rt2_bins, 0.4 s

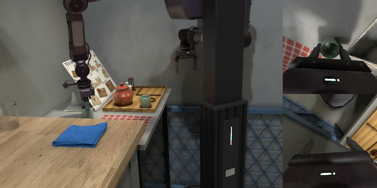R 421 -137 132, 0 0 -100, 0 100 0, 110. L 300 496 38, 0 0 -100, 99 -14 0, 59. Base. Camera -1028 701 515, 89 -33 -30, -37 -93 -7

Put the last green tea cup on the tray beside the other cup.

0 128 128 128 128 128 128 0 128 124 144 128 128 128 141 128 128 128
